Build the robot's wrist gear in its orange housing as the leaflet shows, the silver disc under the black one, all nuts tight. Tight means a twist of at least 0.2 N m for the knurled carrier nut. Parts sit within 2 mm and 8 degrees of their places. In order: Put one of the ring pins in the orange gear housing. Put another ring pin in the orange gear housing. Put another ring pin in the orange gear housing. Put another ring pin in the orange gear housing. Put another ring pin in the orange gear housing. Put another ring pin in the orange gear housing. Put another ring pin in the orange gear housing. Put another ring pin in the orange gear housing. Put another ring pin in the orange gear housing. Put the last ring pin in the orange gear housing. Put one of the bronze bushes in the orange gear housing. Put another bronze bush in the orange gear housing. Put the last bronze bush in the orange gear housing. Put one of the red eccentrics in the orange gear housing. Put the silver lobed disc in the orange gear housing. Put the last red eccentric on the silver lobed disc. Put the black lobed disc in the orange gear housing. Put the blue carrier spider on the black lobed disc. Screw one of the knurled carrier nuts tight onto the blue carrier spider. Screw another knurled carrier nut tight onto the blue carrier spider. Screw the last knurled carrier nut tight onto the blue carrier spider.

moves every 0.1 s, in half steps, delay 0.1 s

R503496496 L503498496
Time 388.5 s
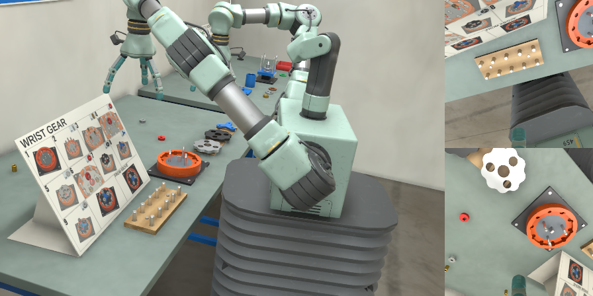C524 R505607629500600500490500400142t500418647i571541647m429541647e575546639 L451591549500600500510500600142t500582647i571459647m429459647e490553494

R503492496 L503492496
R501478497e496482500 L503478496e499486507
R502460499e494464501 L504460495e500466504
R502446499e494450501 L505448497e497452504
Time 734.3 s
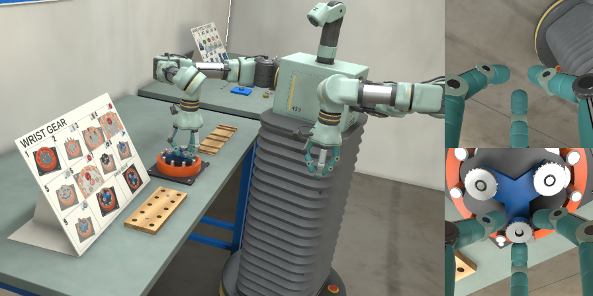C524 R486652586500600500597500525032t500477646i521512647m480512646e461600652 L583636541500600500425500566021t500518646i516491647m484491647e651571525

R504496503500354500500
R503496501500354500500
R503498501500354500500
R501498502500354500500
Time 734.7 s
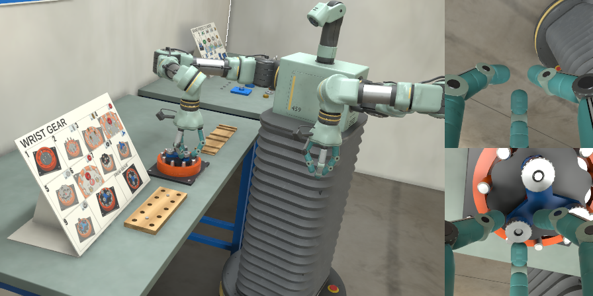C524 R486652586500600500542500591033t500476646i521512647m480512646e461595652 L583636541500600500425500566021t500518646i516491647m484491647e651571525

R501496502500354500500
R501496502500352500500
R503496501500352500500
R503498501500352500500
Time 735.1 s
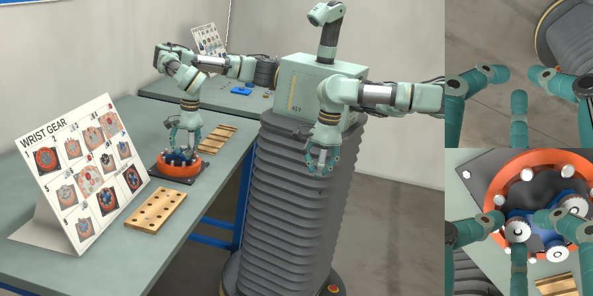C524 R486652586500600500457499590033t500476646i521512647m480512646e461590652 L583636541500600500425500566021t500518646i516491647m484491647e651571525

R503498501500354500500
R501496502499354498500
R501496502500354500500
R501496502500354500500
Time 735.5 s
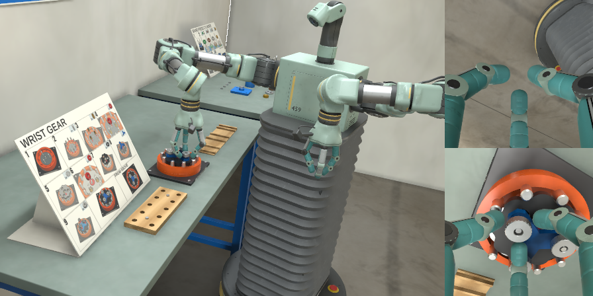C524 R486652586500600500403500525033t500476646i521512647m479512646e461586652 L583636541500600500425500566021t500518646i516491647m484491647e651571525

R503496501500352500500
R504498503500352500500
R503496501500354500500
R501498502500362500500
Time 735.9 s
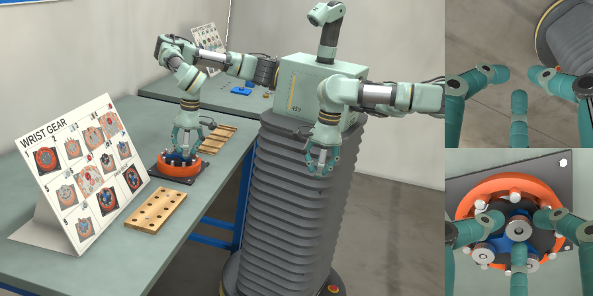C524 R486652586500600500419500441033t500476646i521512647m479512646e462583652 L583636541500600500425500566021t500518646i516491647m484491647e651571525

R501496502500402500500
R501498502500448500500
hold
hold
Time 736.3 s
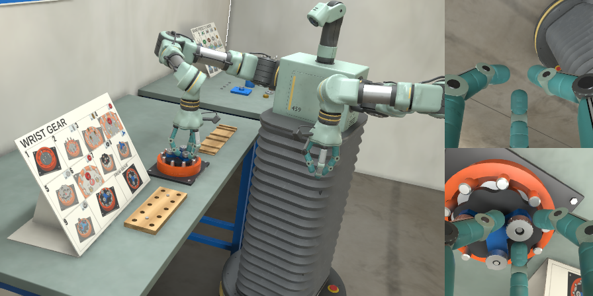C524 R486652586500600500471500404033t500476646i521512647m479512646e462580652 L583636541500600500425500566021t500518646i516491647m484491647e651571525

hold
R503498501500502500500t500504500i496498500m503498500
R503498501500510500500t500505500i495498500
R503498501500550500500t500505500i495498500m503498500
R501496502500596500500t500505500i495497500m504498500
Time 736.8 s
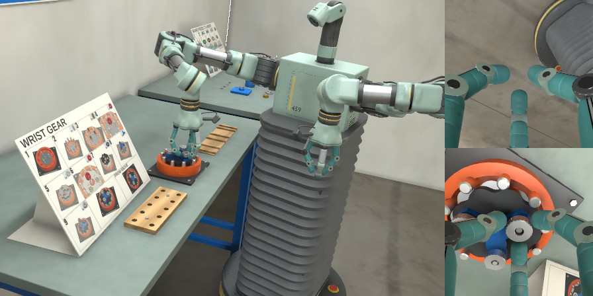C524 R486652586500600500470500404027t500479646i519511647m481511646e462581652 L583636541500600500425500566021t500518646i516491647m484491647e651571525

R501496502500632500500t500505500i495497500m504498500
R501498502500644500500t500499500i499500499m504497500
R501498502500646500500t500506497i491496495m505496497
R501500502500646500500t500512494i483492491m512492493
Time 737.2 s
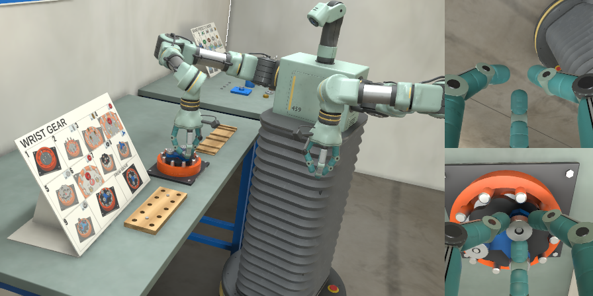C524 R486651586500600500418500442023t500481647i518509648m484510647e462583652 L583636541500600500425500566021t500518646i516491647m484491647e651571525

R501498502500646500500t500517492i478489488m517489489
R501498502500646500500i479489488
R501496502500646500500
R501496502501648502500i481489489
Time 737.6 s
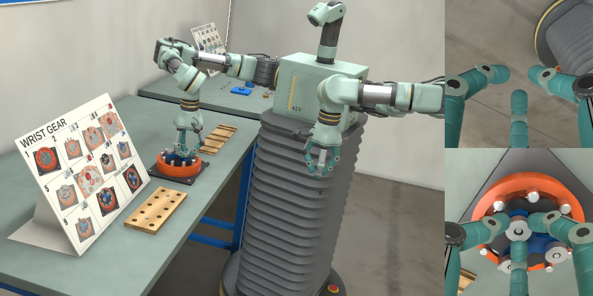C524 R486652586500600500403500525020t500482646i515509646m485509646e461587652 L583636541500600500425500566021t500518646i516491647m484491647e651571525

R501496502501648502500
R501496502501648502500
R501496502500646500500
R501496502500646500500
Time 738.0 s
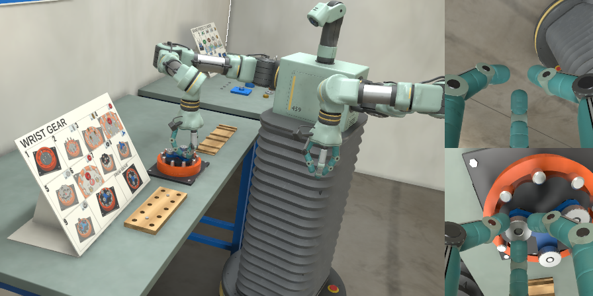C524 R486652586500600501458499591020t500482646i515509646m485509646e461591652 L583636540500600500425500566021t500518646i516491647m484491647e651571525

R501496502500646500500
R501498502500646500500i482488489
R501496502500646500500
R501496502501646502500
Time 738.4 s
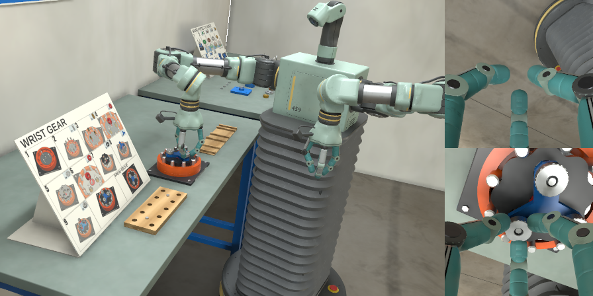C524 R486652586501600500542499591020t500482646i515509646m485509646e460595652 L583636540500600500425500566021t500518646i516491647m484491647e651571525

R501496502501646502500
R501496502501646502500
R501496502500646500500
R501496502500646500500
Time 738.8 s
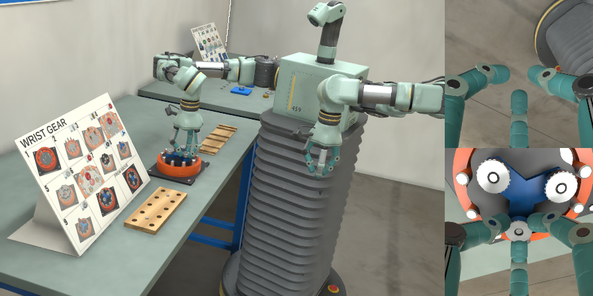C524 R486652586500600500597500526020t500482646i515509647m485509646e461600652 L583636540500600500425500566021t500518646i516491647m484491647e651571525

R501496502500646500500
R502496504500646500500i482487488
R502496504500646500500
R502498504500646500500
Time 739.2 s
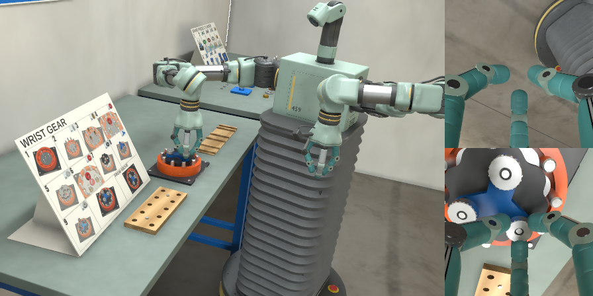C524 R486652586500600500582500443020t500483646i516509647m485509646e461605651 L583636540500600500425500566021t500518646i516491647m484491647e651571525

R501498502500646500500
R501496502500640500500
R501496502500598500500
R501496502500552500500
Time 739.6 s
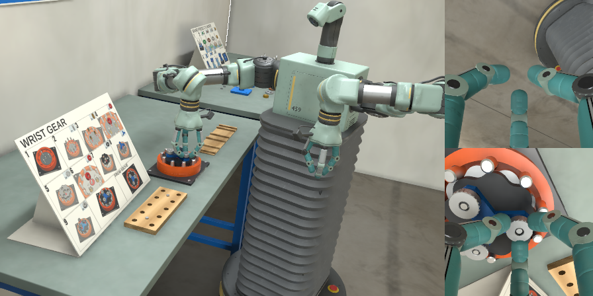C524 R486652586500600500509500400020t500482646i516509647m486510646e462611650 L583636541500600500425500566021t500518646i516491647m484491647e651571525

Rt500513494i484489491m512490493
Rt500511495i487490493m509492495
Ri486490493
Rt500508496i489493494m507494496
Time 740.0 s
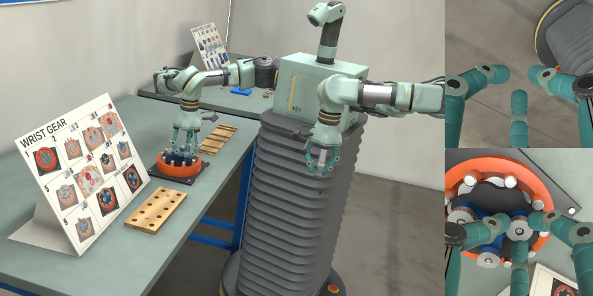C524 R486652586500600500486500401020t500482646i517508647m485510646e462613650 L583636541500600500425500566021t500518646i516491647m484491647e651571525

R504498503501498502500t500503499i496498498m503498499
R504498503501490502500t500499500i500501500m499500500
R504496503500450500500t500498500i501501500m498501500
R501498502500404500500t500497500i503501500m498501500
R501498502500370500500t500496500i504501500m497502500
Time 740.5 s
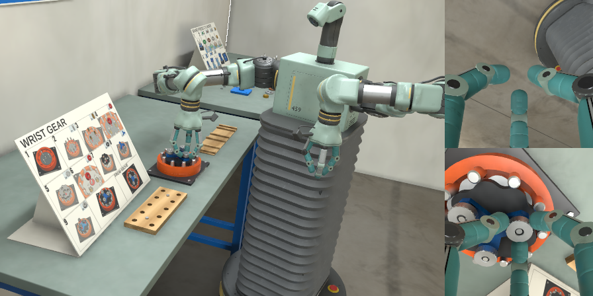C524 R486652586500600500502500400025t500480647i518510647m483511646e462612649 L583636541500600500425500566021t500518646i516491647m484491647e651571525

R501498502500358500500
R503496501500356500500i502501500
R503496501500354500500m499500500
R503496501500354500500i500501499m499500500
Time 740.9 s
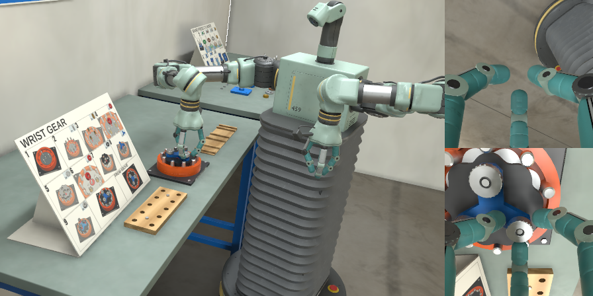C524 R486652586500600500575500434031t500477647i522511647m481512646e461606651 L583636541500600500425500566021t500518646i516491647m484491647e651571525

R501498502500354500500m499500500
R501498502500354500500m499500500
R501498502500354500500t500499500
R501496502500354500500
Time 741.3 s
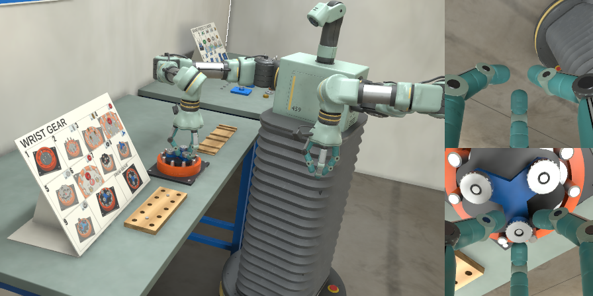C524 R486652586500600500599500516032t500476647i521512646m480512647e461600651 L583636541500600500425500566021t500518646i516491647m484491647e651571525

R501496502500354500500
R501496502500354500500
R503498501500352500500
R503498501500352500500
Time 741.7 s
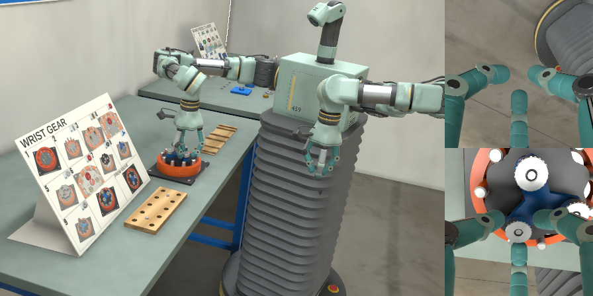C524 R486652586500600500551500586032t500476647i521512646m480512647e461595652 L583636541500600500425500566021t500518646i516491647m484491647e651571525

R503498501500352500500
R504496503500354500500
R502496504500354500500
R502496504500354500500
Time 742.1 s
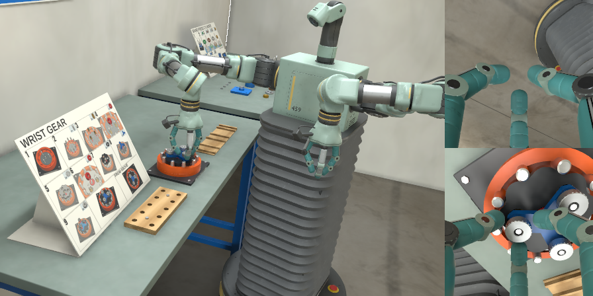C524 R486652586500600500466500594032t500476647i521512646m480512647e461591652 L583636541500600500425500566021t500518646i516491647m484491647e651571525

R501496502500354500500
R502498499500354500500
R503498501500354500500
R501498502500354500500
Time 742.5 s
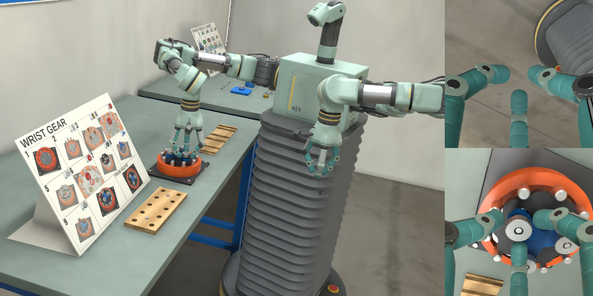C524 R486652586500600500406500535032t500476647i521512646m480512647e461587652 L583636541500600500425500566021t500518646i516491647m484491647e651571525

R501496502500354500500
R501496502500354500500
R503496501500352500500
R503498501500352500500
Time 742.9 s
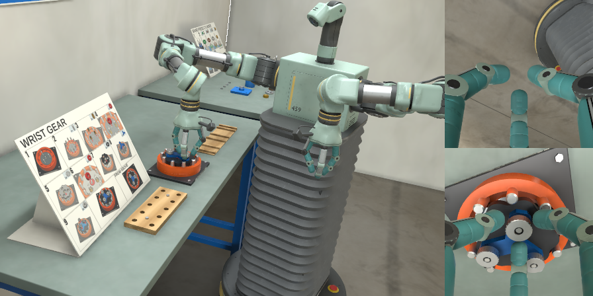C524 R486652586500600500413500450032t500476647i521512646m480512647e462583652 L583636541500600500425500566021t500518646i516491647m484491647e651571525

R503498501500360500500
R503498501500402500500
hold
hold
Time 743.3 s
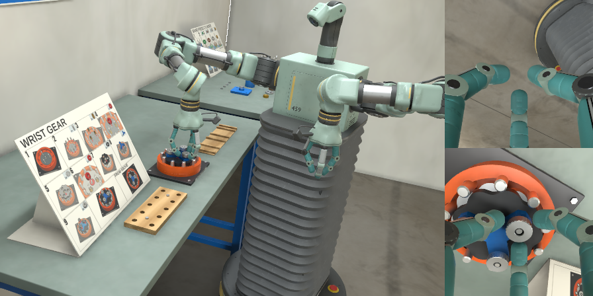C524 R486652586500600500469500405032t500476647i521512646m480512647e462581652 L583636541500600500425500566021t500518646i516491647m484491647e651571525

R501496502500498500500
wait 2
Rt500505500i497499500m503498500
R501498502500510500500i496498500m504497500
R501498502500550500500t500505500
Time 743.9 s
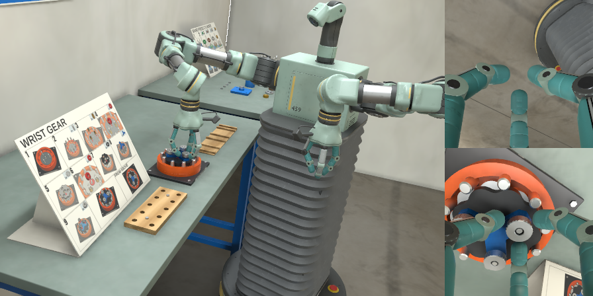C524 R486652586500600500472500404031t500477647i521512646m480512647e462580652 L583636541500600500425500566021t500518646i516491647m484491647e651571525

R501498502500598500500t500505500i496498500m504497500
R503498501500632500500t500501500i496498500m504498500
R503498501500644500500i500501500m502499500
R503498501500646500500t500507497i492496496m507496496
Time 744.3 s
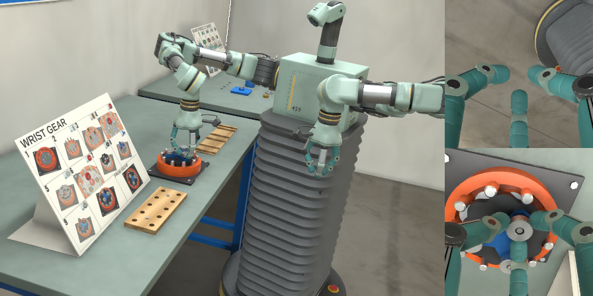C524 R486652586500600500433500426023t500481647i518510647m484509647e462582652 L583636541500600500425500566021t500518646i516491647m484491647e651571525

R501498502500646500500t500514494i486492493m513491492
R503498501500646500500t500518491i482489489m518487488
R503496501500646500500i483490490m517487489
R501496502500646500500
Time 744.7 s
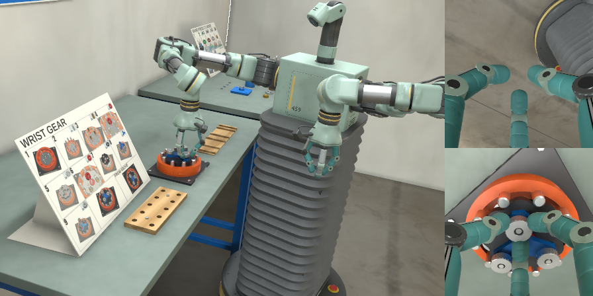C524 R486652586500600500400500504020t500482647i516508646m486510646e461586652 L583636541500600500425500566021t500518646i516491647m484491647e651571525

R501496502500646500500t500516492i483491491m516486489
R501496502501646502500
R501496502501646502500
R501496502501646502500
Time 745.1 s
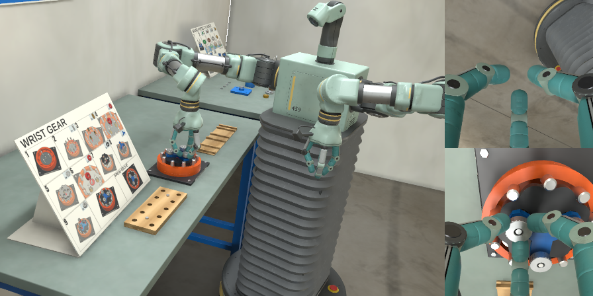C524 R486652586500600500438500579019t500482647i515508646m486510646e461590652 L583636541500600500425500566021t500518646i516491647m484491647e651571525

R501496502500646500500
R501496502500646500500i484491491m516485489
R501496502500646500500
R501496502500646500500
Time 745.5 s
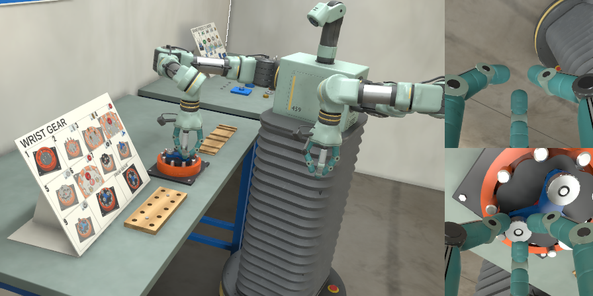C524 R486652586500600500521500598019t500482647i515509646m485510646e461594652 L583636541500600500425500566021t500518646i516491647m484491647e651571525

R501496502500646500500
R501496502501646502500
R501496502501646502500
R501496502501646502500i486490491m517485488
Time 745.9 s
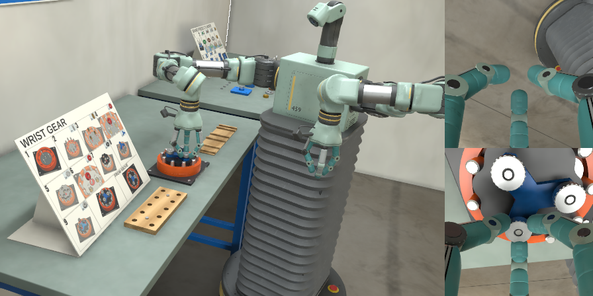C524 R486652586501600500588499547019t500482646i514509646m484509646e460599652 L583636541500600500425500566021t500518646i516491647m484491647e651571525

R501496502500646500500
R501496502500646500500
R501496502500646500500
R501496502500646500500
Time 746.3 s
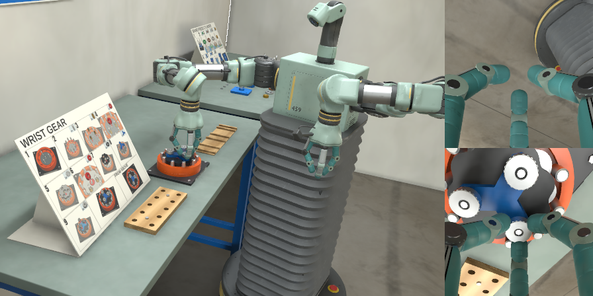C524 R486652586500600500593500463020t500482646i515509646m485509646e461604651 L583636540500600500425500566021t500518646i516491647m484491647e651571525

R501496502500646500500i485489491m516484488
R501496502500646500500
R501496502500638500500
R502496504500598500500
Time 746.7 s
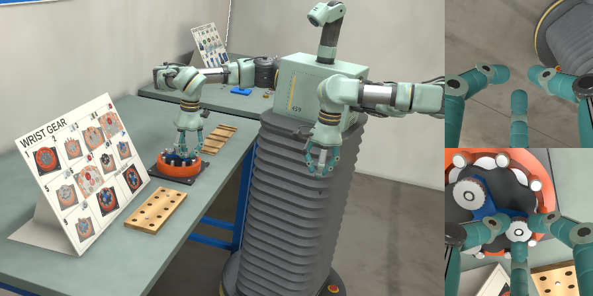C524 R486652586500600500531500405020t500482647i515509646m485509646e461610650 L583636540500600500425500566021t500518646i516491647m484491647e651571525

R502496504500552500500
hold
hold
hold
